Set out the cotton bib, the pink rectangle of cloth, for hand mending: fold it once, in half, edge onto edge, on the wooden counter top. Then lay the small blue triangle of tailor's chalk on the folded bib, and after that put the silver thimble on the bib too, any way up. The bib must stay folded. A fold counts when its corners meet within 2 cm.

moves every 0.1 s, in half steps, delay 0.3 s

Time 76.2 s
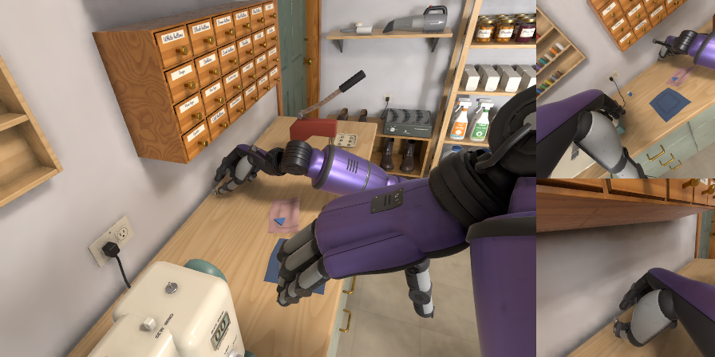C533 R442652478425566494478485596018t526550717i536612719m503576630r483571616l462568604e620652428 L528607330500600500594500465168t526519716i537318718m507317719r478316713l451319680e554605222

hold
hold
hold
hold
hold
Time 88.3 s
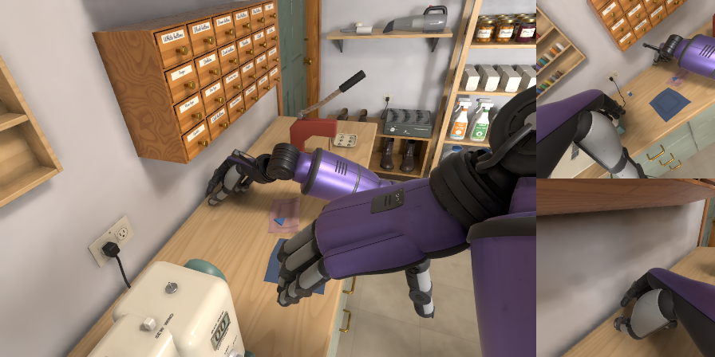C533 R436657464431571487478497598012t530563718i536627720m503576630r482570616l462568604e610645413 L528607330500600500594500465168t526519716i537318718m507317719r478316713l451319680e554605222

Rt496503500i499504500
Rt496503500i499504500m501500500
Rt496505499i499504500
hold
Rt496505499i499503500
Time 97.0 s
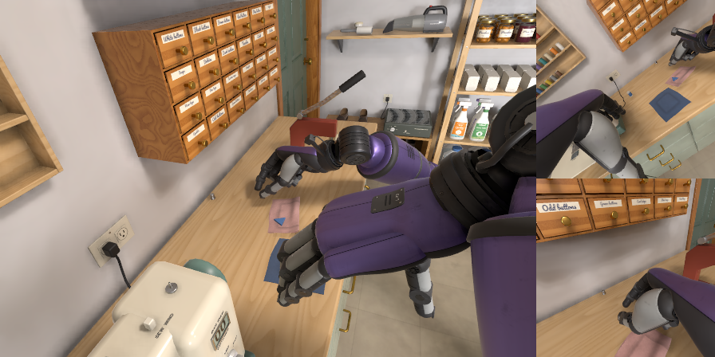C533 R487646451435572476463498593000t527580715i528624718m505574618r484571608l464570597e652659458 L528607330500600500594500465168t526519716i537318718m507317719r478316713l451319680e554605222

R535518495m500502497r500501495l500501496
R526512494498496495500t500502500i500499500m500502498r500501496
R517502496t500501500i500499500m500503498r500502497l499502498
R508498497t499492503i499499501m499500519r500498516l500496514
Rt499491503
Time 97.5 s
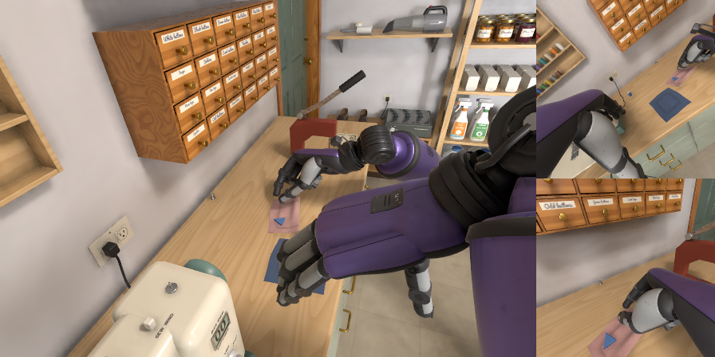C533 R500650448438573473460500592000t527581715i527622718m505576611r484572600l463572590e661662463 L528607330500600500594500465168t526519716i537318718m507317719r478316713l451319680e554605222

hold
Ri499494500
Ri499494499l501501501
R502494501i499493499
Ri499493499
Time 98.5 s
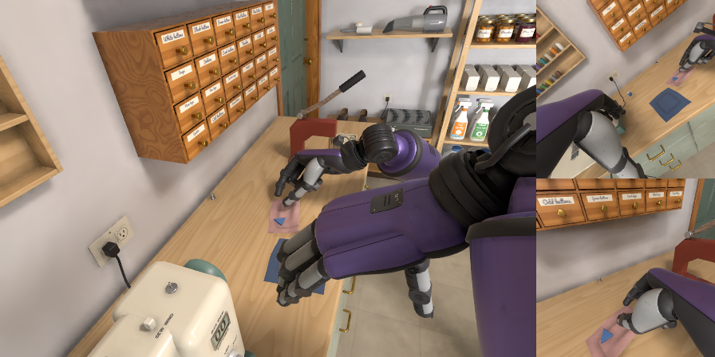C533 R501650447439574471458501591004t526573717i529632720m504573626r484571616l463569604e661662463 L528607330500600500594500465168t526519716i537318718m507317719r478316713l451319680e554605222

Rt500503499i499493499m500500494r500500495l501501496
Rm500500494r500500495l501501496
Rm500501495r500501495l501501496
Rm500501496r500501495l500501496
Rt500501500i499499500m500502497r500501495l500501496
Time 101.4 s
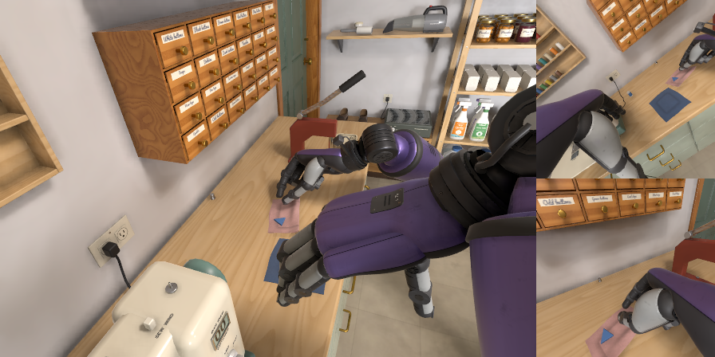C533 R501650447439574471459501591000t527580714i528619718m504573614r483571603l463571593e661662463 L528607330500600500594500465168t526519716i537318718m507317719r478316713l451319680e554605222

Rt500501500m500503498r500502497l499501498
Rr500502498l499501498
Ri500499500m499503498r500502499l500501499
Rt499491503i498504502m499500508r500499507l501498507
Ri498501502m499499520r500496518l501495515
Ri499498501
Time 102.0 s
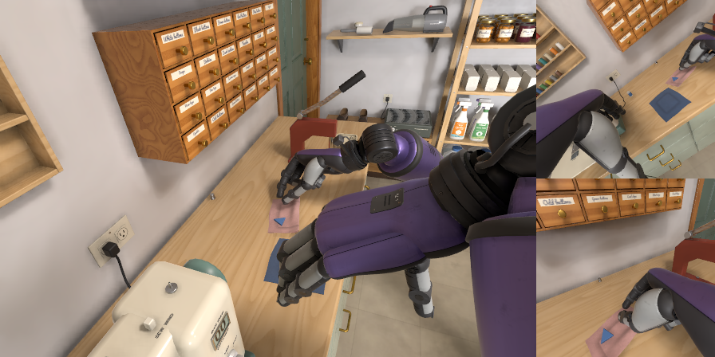C533 R501650447439574471459501591000t527582715i528619718m505578610r483574598l461573589e661662463 L528607330500600500594500465168t526519716i537318718m507317719r478316713l451319680e554605222

Rl501499507
Ri499491499m500504507
hold
hold
Ri498492499
Rt500499500i499496499m501504505
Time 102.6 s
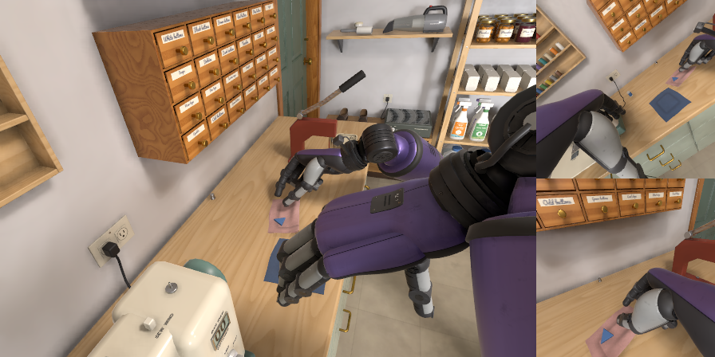C533 R501650447439574471459501591004t526572718i528632720m504573625r483570616l463569604e661662463 L528607330500600500594500465168t526519716i537318718m507317719r478316713l451319680e554605222

Rt500502499i499493499m501504503r500500498l501500499
Rt501506498i500489498m501503499r500500495l501501496
Rt501507497i500486498m501501496r500500495l501501495
Rm500500494r500500495l501501496
Rt500502499i499493499m500500494r500500495l501501496
Rm500501495r499501495l501501496
Rm500501496r499501495l500501496
Rm500502497r500501495l500501496
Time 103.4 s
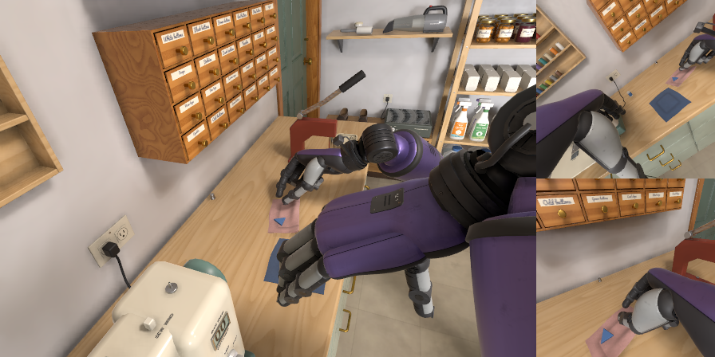C533 R501650447439574471459501591000t527580715i529620718m505573617r483570609l463570598e661662463 L528607330500600500594500465168t526519716i537318718m507317719r478316713l451319680e554605222

Ri499499500m500502497r500501495l500501496
Rt500501500m500502498r500501495l500501496
Ri499499500m500502498r500502497
Rm500503498r500502498l499501498
Rt500501500i500498500r500502498
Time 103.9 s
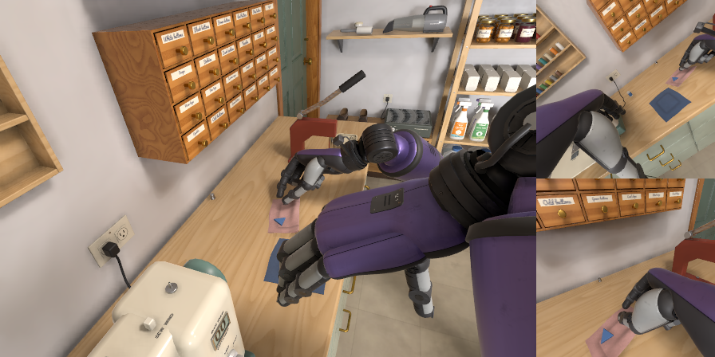C533 R501650447439574471459501591000t527580715i528619718m505576612r483572601l462572591e661662463 L528607330500600500594500465168t526519716i537318718m507317719r478316713l451319680e554605222

Rr500502498
Rt500501500r500502499
Rt499492503i499503501m499498515r500497512l502496511
Ri499500501m499497521r500496518l502495515
hold
Ri499495500
hold
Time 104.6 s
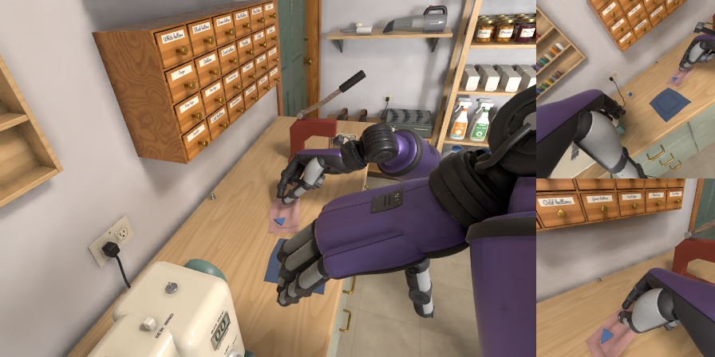C533 R501650447439574471459501591000t527577717i527623719m505575617r483572606l462570596e661662463 L528607330500600500594500465168t526519716i537318718m507317719r478316713l451319680e554605222

hold
Ri498496499
Rt500503498i499492498m500504503r500500498l501500499
Rt501507497i500488498m500503499r500500495l501501495
Rt501507497i500487498m500501496r500500495l501501495
Rm500500494r500500495l501501496
Rt500502500i499493499m500500495r500500495l501501496
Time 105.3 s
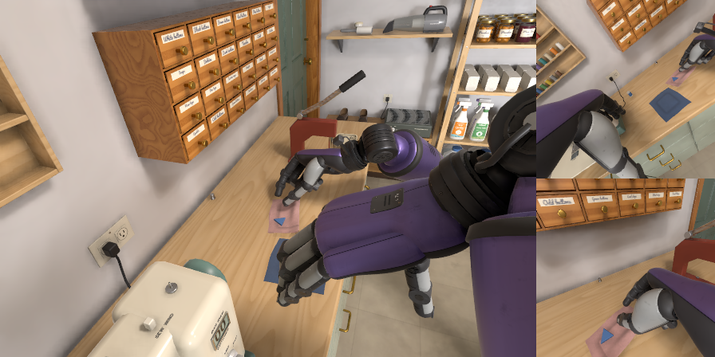C533 R501650447439574471459501591000t527576716i529628719m504573624r483571613l463569602e661662463 L528607330500600500594500465168t526519716i537318718m507317719r478316713l451319680e554605222

Rm500501495r500501495l501501496
Rm500501496r500501495l500501496
Rm499502497r500501495l500501496
Rt500501500i499499500m499502498r500501495l500501496
Ri499498500m499502498r500501495l500501496
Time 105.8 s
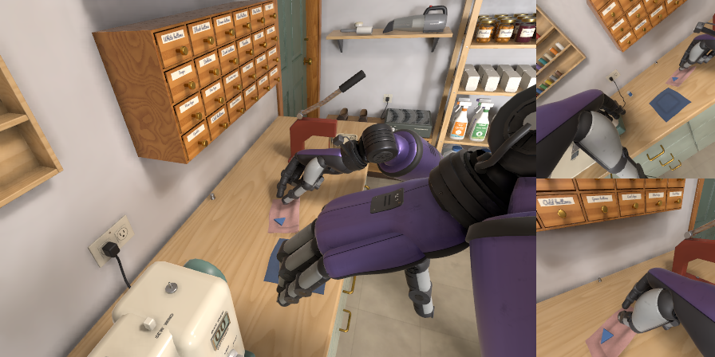C533 R501650447439574471459501591000t527581715i528618718m505573615r483572605l463571595e661662463 L528607330500600500594500465168t526519716i537318718m507317719r478316713l451319680e554605222

Rm500503498r500502496l499501497
Rt499491502i499503501m499501513r501498510l500497509
Ri499500501m499501519r501497516l501496515
Rt499493502i499499501
Ri498495500
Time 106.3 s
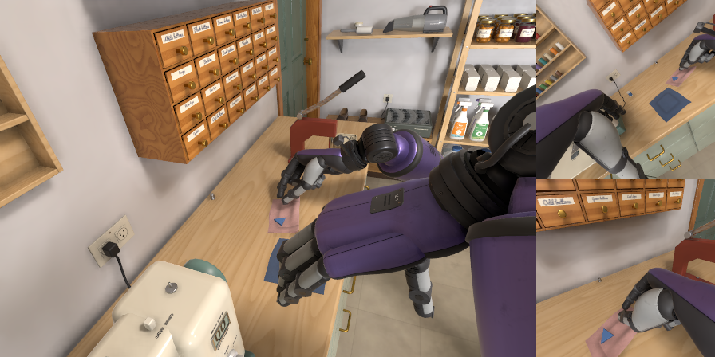C533 R501650447439574471459501591000t527580716i527620719m504575614r484572602l462571592e661662463 L528607330500600500594500465168t526519716i537318718m507317719r478316713l451319680e554605222

Ri498493499m501504507r500501502
Rm501504506r499501501
Rt500499500i498496499
Rt500502499i499492499m501504503r499500498l500500498
Rt501506498i500488498m501503498r500500495l501501495
Rt501507497i500486498m500500495r500500495
Rt501505498m500500494r500500495l502501496
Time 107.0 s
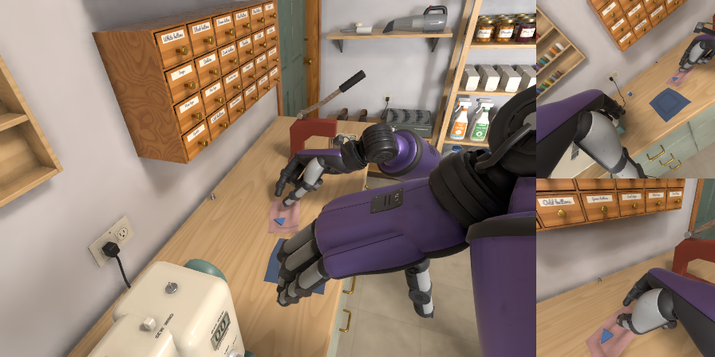C533 R501650447439574471459501591004t526572718i528632720m504573626r483570616l463568605e661662463 L528607330500600500594500465168t526519716i537318718m507317719r478316713l451319680e554605222

Rm500500495r500500495l501501496
Rm500501496r500501495l501501496
Ri499498500m500501496r500501495l500501496
Rm500502497r500501495l500501496
Ri499499500m500502497r499501495l500501496
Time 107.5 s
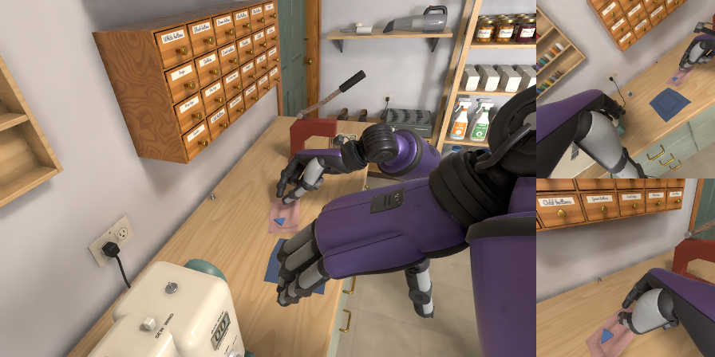C533 R501650447439574471459501591000t527579715i528619718m505573617r483570607l463570597e661662463 L528607330500600500594500465168t526519716i537318718m507317719r478316713l451319680e554605222

Rt500501500m500502498r499501496l500501496
Ri500498500m500503498r500502497l500501497
Rr500502498l499502498
Rt500501500m500503499r500503498
hold
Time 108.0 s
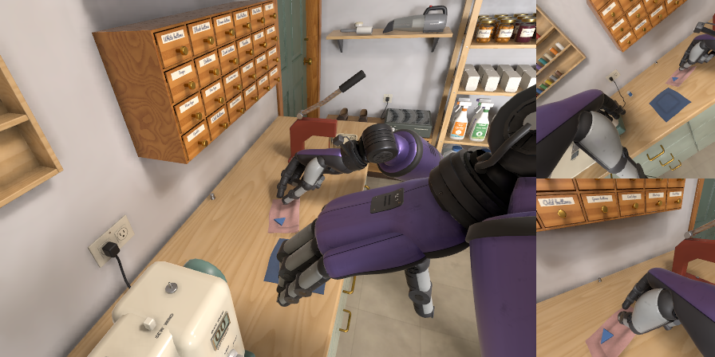C533 R501650447439574471459501591000t527580715i528618718m505576611r483572600l462572591e661662463 L528607330500600500594500465168t526519716i537318718m507317719r478316713l451319680e554605222

Rr500502499
Rt500501500
hold
Ri500498499
hold
R497496501t499499501i499498500m498500501l500499500
R480492507t499488502i499500501m498498504r501497504l500499502
R462490512t499472503i499502501m499496510r501497507l501496509
R450490516t500469502i499502501m499500513r501497515l501497508e449492472
R445490522501504503500t500475501m499500513r500498512e450492470
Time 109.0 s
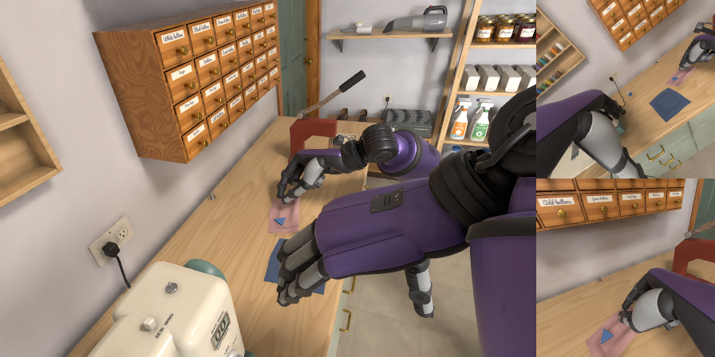C533 R499649448439574471459501591000t527578716i528618719m504578610r483575599l460573590e660662462 L528607330500600500594500465168t526519716i537318718m507317719r478316713l451319680e554605222

R436488527504506506500m499499508r500499508l500500503e445496466
R431492530504508506500m500501506r500500504l501500503e436494460
R427500534506512507500m500502506r500500502l501500503
R426504536507516509500m500502505l501500503
R426502536506516511500i499493499m500503506
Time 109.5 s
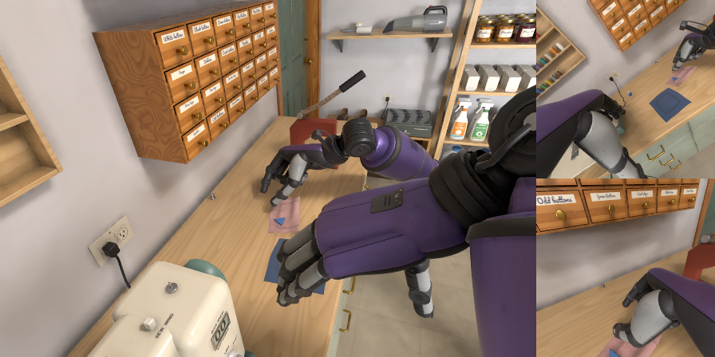C533 R483647455440575471459502591029t526544718i528627720m504572622r484570614l461570600e647656454 L528607330500600500594500465168t526519716i537318718m507317719r478316713l451319680e554605222

R427502534506516511500m501502505r499500500l501499502
R430506533506516511500m501503505e438500446
R434510528506516511500l501499502e441498445
R441510521
R447508512505510509500m500503504
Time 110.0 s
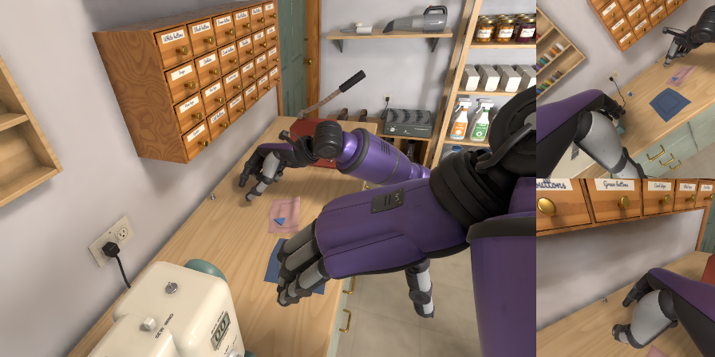C533 R464649464436573478466499594029t527544718i528627720m504571624r483570615l463569603e632653442 L528607330500600500594500465168t526519716i537318718m507317719r478316713l451319680e554605222

R455510505506510507500
R463510500
R472508499
R481506499
R493502497
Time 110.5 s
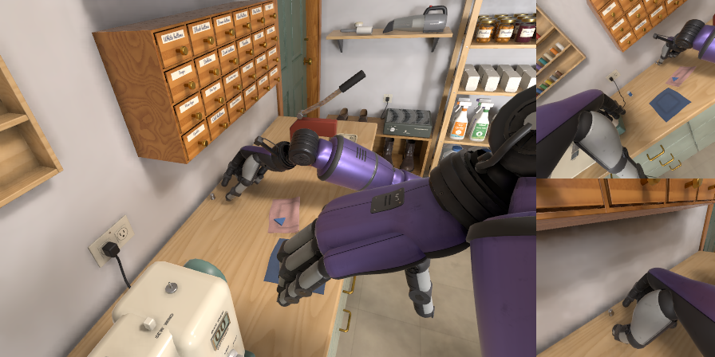C533 R448653468433572482471496596029t527544718i528627720m504571624r483570616l463568604e621650429 L528607330500600500594500465168t526519716i537318718m507317719r478316713l451319680e554605222

hold
Rm499503504
hold
Ri500493500
R503498497
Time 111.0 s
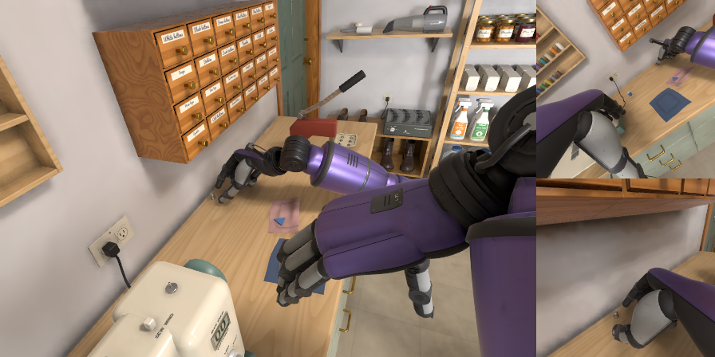C533 R444654468431571485473494596029t527544718i528627720m504571624r483570616l463568604e618650426 L528607330500600500594500465168t526519716i537318718m507317719r478316713l451319680e554605222

R503500497
Ri500493499
hold
hold
Rm500503504
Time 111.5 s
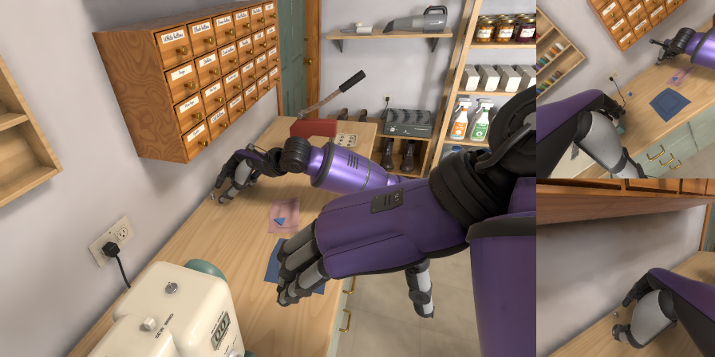C533 R444654468431571485473494596029t527544718i530627721m503572624r483570616l463568604e618650426 L528607330500600500594500465168t526519716i537318718m507317719r478316713l451319680e554605222

hold
R498500495
R490504493
R484506491497500501500m500503504
R483506493m500503503
R486504492m500503504
R489504491m500502503
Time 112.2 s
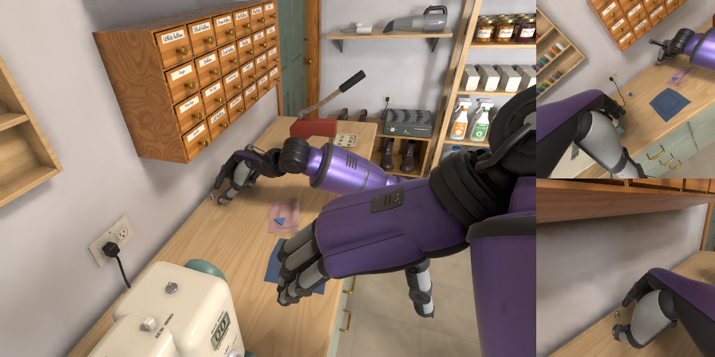C533 R441655468431571484472495596029t527544718i531626720m503572625r483570616l463568604e616649423 L528607330500600500594500465168t526519716i537318718m507317719r478316713l451319680e554605222

R492506492499502502500t499500500m500503504
R496506494m500503503
R500506496m500503504
Rt498499500m500502503
Rm500503504
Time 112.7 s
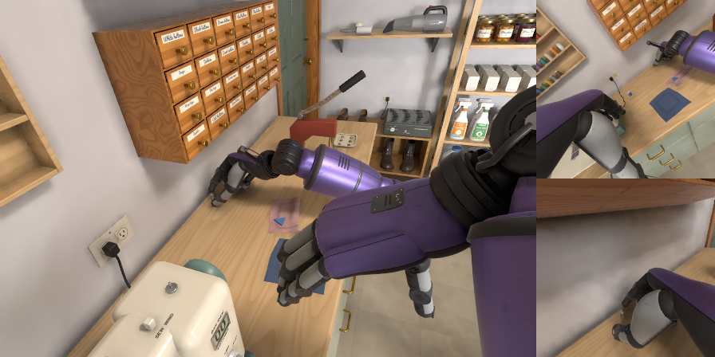C533 R437656466431570482472497596029t528544718i531626720m503572625r483570616l463568604e611646415 L528607330500600500594500465168t526519716i537318718m507317719r478316713l451319680e554605222

Rt497499500m500503503
Ri499494499m500503504
Rm500502503r499500500
Rm500503504
Ri500494500
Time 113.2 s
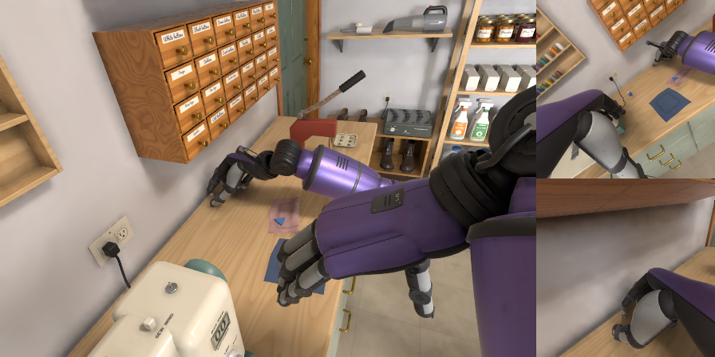C533 R436656466431570483473497596029t527544718i532626720m503572625r482570616l463568605e611646415 L528607330500600500594500465168t526519716i537318718m507317719r478316713l451319680e554605222

hold
hold
Rt497500499m500502503
Rt496500499
Rm500503504
Rm500502503r501500500
hold
hold
Rt497500500
Ri499494499m500503503r499500500
Rt496500501m501502502
Rm501502503
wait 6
R508510497t498504500i497499500m501504504
R508512497t499506500i497497500
Rt500506499i498496499
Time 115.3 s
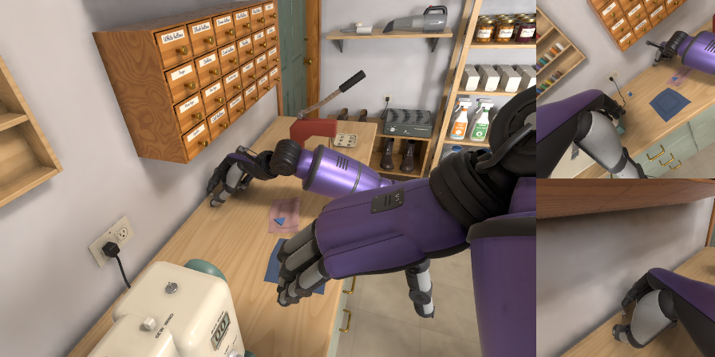C533 R436656466431570483473497596029t526544718i532625720m504572626r482570616l463568605e611646414 L528607330500600500594500465168t526519716i537318718m507317719r478316713l451319680e554605222

Rt499506499i498494499
Rt498505499i499495499
Ri498496499
Rt497503500i499501499
Ri499502500
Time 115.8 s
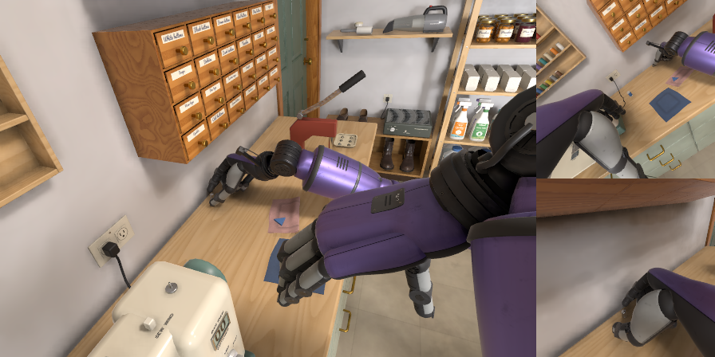C533 R436657466431570482473497596025t529550718i531628720m505574627r482570616l463568605e611646415 L528607330500600500594500465168t526519716i537318718m507317719r478316713l451319680e554605222

Rt497503500i499502500
Rt497504500i499502500m499501502
Ri499502500
Rt497505500
Ri498502499
Rt496505499
Rt496505499i498502500
Rt497505499i499502500
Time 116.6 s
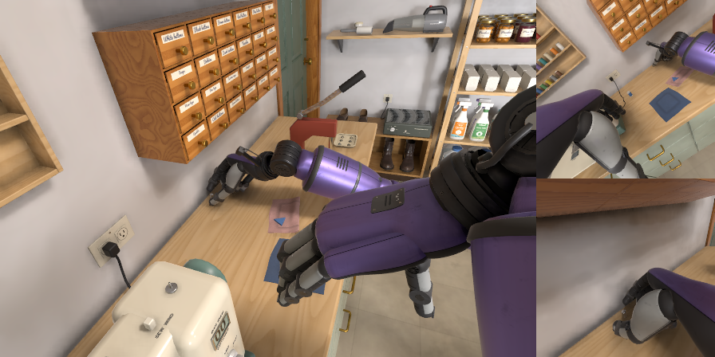C533 R436657466431570483473497596025t530554719i532635720m504575629r482570616l463568605e611646415 L528607330500600500594500465168t526519716i537318718m507317719r478316713l451319680e554605222

Rm500501501
Rt497503500i499501500
Ri498501500m501501500
Rt496503499
Rt496505499i499501500
Rt496504499
Ri499500500
Ri499501500m501500501
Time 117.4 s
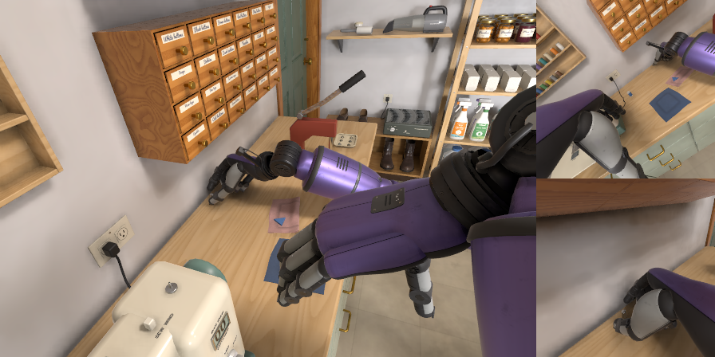C533 R436657466430570483473497596022t530561718i529642719m505576629r482570616l463568605e611646415 L528607330500600500594500465168t526519716i537318718m507317719r478316713l451319680e554605222

hold
Ri499500500
Ri499500500
Ri499500500
Ri499500500m501501500
Rt497501499i499496500r500500499l501500499
Rt498511496i500486499m501500496r500501496l501501496
Rt499522492i501475497m501499494r500500495l501501495
Rt500528490i502470496m501500494r500500495l501501496
Rt500522493i501477496m501500494r500501495l501501496
Rt501514496i501484497m500500495r500501495l501501496
Rt501514496i501482496m501500495r500501495l501501496
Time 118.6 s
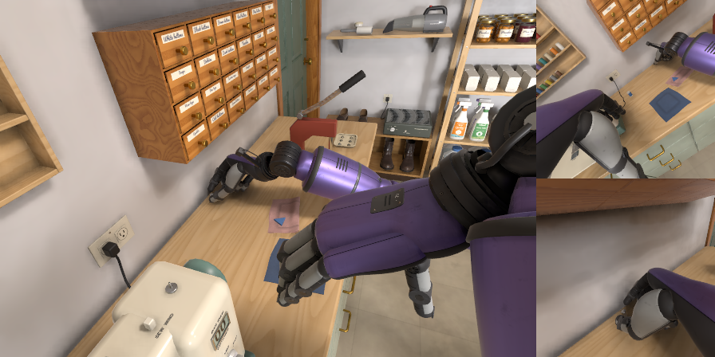C533 R436658467431570483473496596000t529577712i529624717m508575624r482570612l463570600e611647415 L528607330500600500594500465168t526519716i537318718m507317719r478316713l451319680e554605222

Rt501515495i501480495m501500495r500501495l500501496
Rt501516495i501479495m501501495r500501495l500501496
Rt502517494i502478495m501501496r500501495l500501496
Rt502518493m501502497r500502496l500501496
R510500496t502519493i503476494m501502497
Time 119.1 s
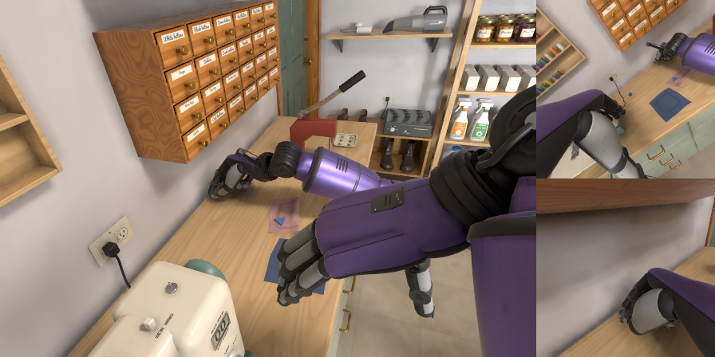C533 R436657466431570483473496596000t528585712i528619718m509576614r483571603l462572593e611647415 L528607330500600500594500465168t526519716i537318718m507317719r478316713l451319680e554605222

R513494495t502520492m501502498r499502498
R518486494t501520492i503475493r499503498
R523478492t501517493i503477494m501501499
R529476488t501520491i503474493
R534478486
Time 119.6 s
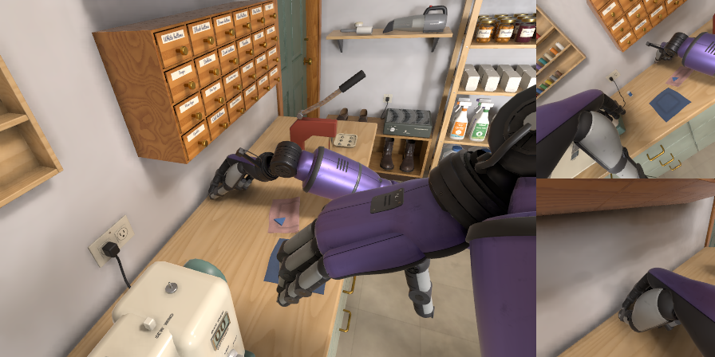C533 R437657466431570484473496596000t528586713i527620718m511578610r482573598l461573589e613647417 L528607330500600500594500465168t526519716i537318718m507317719r478316713l451319680e554605222

R538484488t501521491e512508518
R540486488
R538486488
R533486490
R524490490
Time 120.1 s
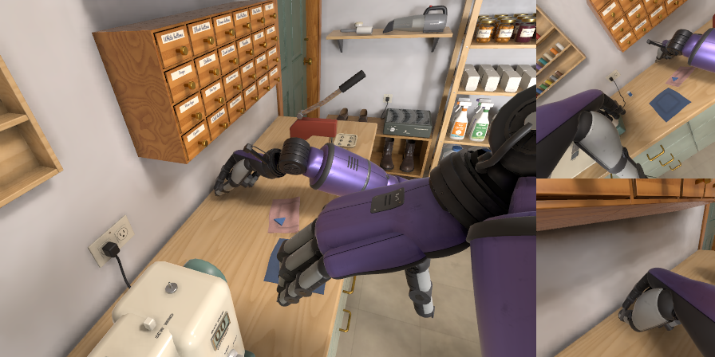C533 R444652464430569485475495597000t528586714i527620718m512579609r482575598l461573589e621651429 L528607330500600500594500465168t526519716i537318718m507317719r478316713l451319680e554605222

R513494495
hold
Rt501520491i504475493
Rt500514495i503481496m500500499r500501499l500501499
Rt499507497i501488497m500501498r500502497l500501498
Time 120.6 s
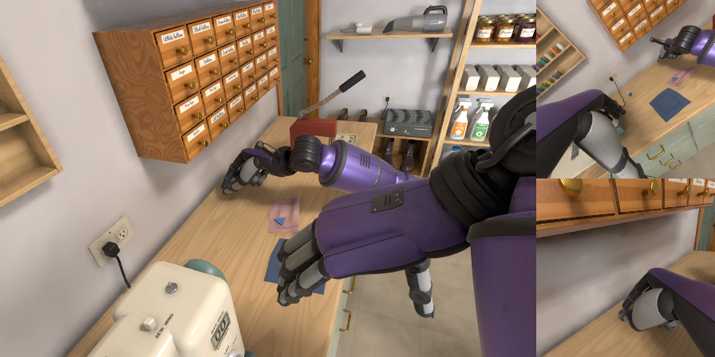C533 R450650462430570484473496596000t528586714i527620718m512579609r482575598l461573589e624652434 L528607330500600500594500465168t526519716i537318718m507317719r478316713l451319680e554605222

R505500498t499505498i501491498r500501498l501501499
R518498494m499500500r499500500l501500500
R534496491501496498500t500508497m500499501l501499501
R549490486499494497500t500509497i501490498m500499502
R557490483497492497500t500512495i501487497r500500501e523510527
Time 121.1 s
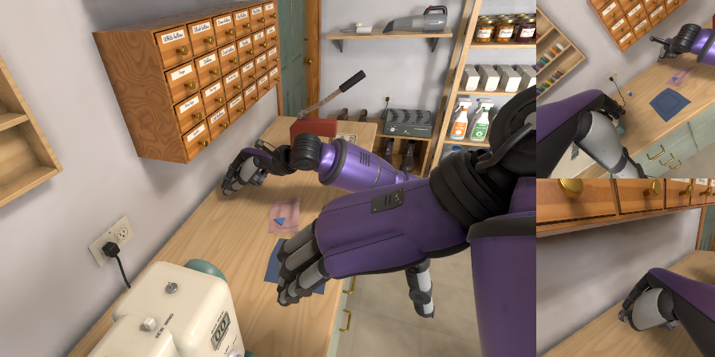C533 R451650462431570483473496596000t527584715i527620718m512580607r482576596l461574587e625652435 L528607330500600500594500465168t526519716i537318718m507317719r478316713l451319680e554605222

R564492481498490495500t501516493i502483496l501500501
R571494480497488492500t502519492i503480495
R579490477495486491500t502521491i503477494
R584488475495484491500t502524489i503474493e539510532
R586490476495486491500e540508530
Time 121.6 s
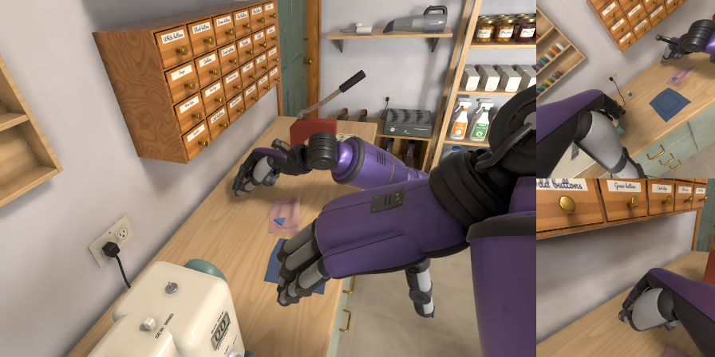C533 R465648457432571482470495595000t527585714i527620718m511579609r482575598l461573589e637656447 L528607330500600500594500465168t526519716i537318718m507317719r478316713l451319680e554605222

R583494478496486490500e536512524
R574504479e528510521
R566510482497492492500
R556516485
R549518488496494494500
